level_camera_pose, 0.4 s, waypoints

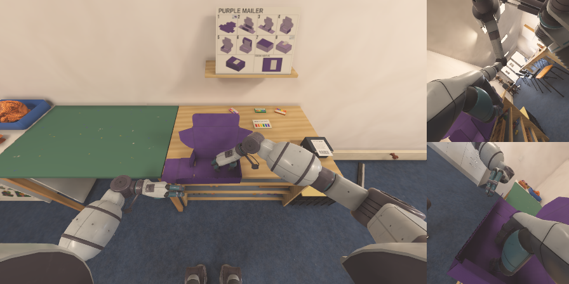R 58 718 410, -2 100 9, -100 -2 -2, 40, tips 22 28 154, 30 87 155, 6 88 154. L -161 709 272, 71 68 20, -71 68 18, 0, tips 21 -53 152, 30 -64 155, 7 -60 152. Base. Head 0 50. Camera 1543, 0 77 64, 100 0 0
R514680353498600509400498498040t500500500i500500500m500500500 L460677318571568520429568518000t500500500i500500500m500500500 B500500500 E500500

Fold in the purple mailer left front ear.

R515683352497600508400497498039t501501500i500501500 L455677332571567522429568521000t505470486i499522490m500507496
